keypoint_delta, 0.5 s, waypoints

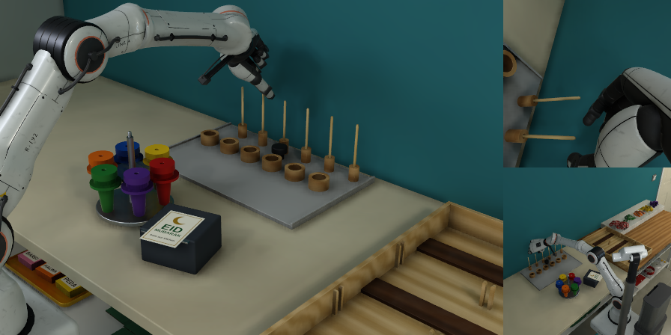R 28 611 1698, 56 76 33, -41 -9 91, 30, tips 22 31 177, 22 102 178, 9 62 105, -14 57 94, -30 55 84. Base. Camera 779, 0 44 90, 100 0 0

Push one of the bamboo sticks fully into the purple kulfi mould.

R501528498491498521509502481t500513500i500484500m500500499r500500500l500500500 B500500500
